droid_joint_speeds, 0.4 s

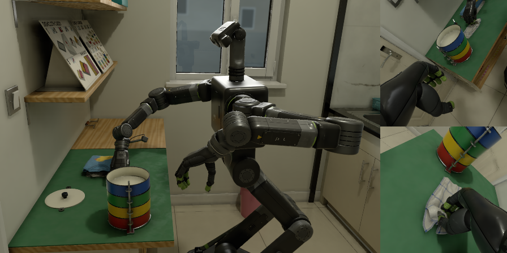R joints 77 31 -99 83 105 -42 -48, 471 -45 14, 0 0 -100, 5 100 0, 0, tips 16 43 122, 20 56 124, 4 54 123, -12 54 121, -28 56 109. L joints 88 128 -78 130 116 -61 -31, 226 435 245, 1 -1 -100, -87 50 -1, 50, tips 15 -15 125, 21 -79 126, 4 -80 125, -13 -79 122, -27 -82 109. Torso joints 278. Base. Camera 371 1274 700, -13 -94 -31, -99 13 3

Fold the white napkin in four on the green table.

[0.03, 0.04, 0.02, 0.04, 0.01, -0.03, 0.02, 0.99, 0.000, 0.003, -0.003, 0.001, -0.003, -0.002, 0.002, -0.006, -0.001, 0.000, -0.003, 0.000, 0.000, -0.003, 0.000, 0.00, 0.00, 0.00, 0.00, 0.00, 0.00, 0.00, 0.48, 0.000, 0.000, 0.000, 0.000, 0.000, 0.000, 0.000, 0.000, 0.000, 0.000, 0.000, 0.000, 0.000, 0.000, 0.000, 0.000, 0.000, 0.000, 0.000]
